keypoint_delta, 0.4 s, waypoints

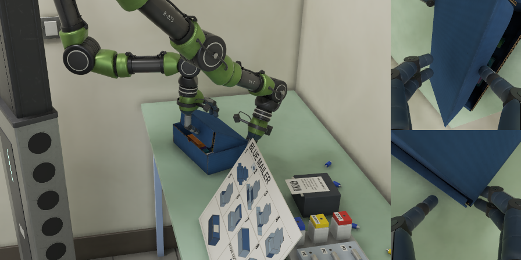R 178 988 1645, -20 94 28, 30 -22 93, 52, tips 0 -35 145, 12 35 147, -12 34 147. L 33 901 1686, 42 84 36, -65 55 -53, 66, tips 0 42 146, 12 -40 147, -12 -41 147. Base. Camera 1043, 0 48 87, 100 0 0

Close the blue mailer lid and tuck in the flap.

R499501500500498503497500495t500500500i500494499m500500500 L503517501506497504499501499t500495500i500500500m500500500
